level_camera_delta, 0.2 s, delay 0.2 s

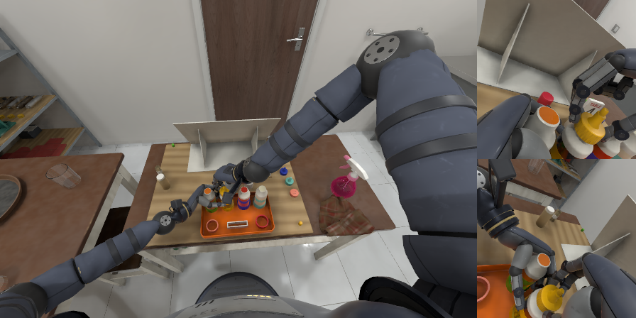R -47 558 317, -1 100 0, -81 0 59, 26, tips 14 26 124, 24 69 125, 6 64 125, -10 43 56, -22 42 51. L -64 614 322, 93 36 10, 11 0 -99, 34, tips 16 -12 125, 22 -62 125, 5 -60 125, -12 -52 121, -27 -58 109. Base. Camera 701, 0 77 64, 100 0 0

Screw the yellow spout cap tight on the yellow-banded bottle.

R502501501500604499485t504528491i498487496m500489495r500500500l501499501 L504500499500500500485t502469494i498519493m500510496r500500500l501502499 B500500500
